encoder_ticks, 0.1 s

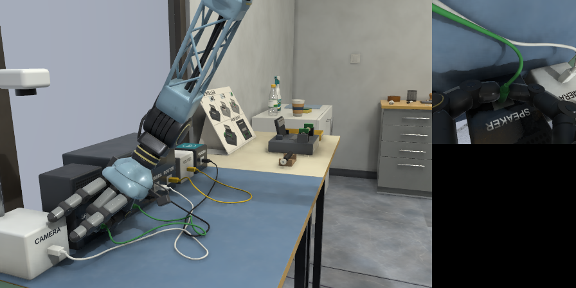R joints -2 67 -17 83 -78 -31 11, 946 -47 32, 54 26 -80, 12 91 39, 6, tips 0 -16 156, 30 126 155, 0 13 159, -30 126 156. Torso joints 603. Camera 603 678 382, 11 -97 -21, -99 -11 -1
2029,2816,1859,2996,1155,1691,2170,6,0,-16,156,30,126,155,0,13,159,-30,126,156,603

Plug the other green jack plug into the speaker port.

2029,2814,1858,2998,1152,1689,2171,0,0,-8,153,30,127,155,0,-3,150,-30,126,155,603
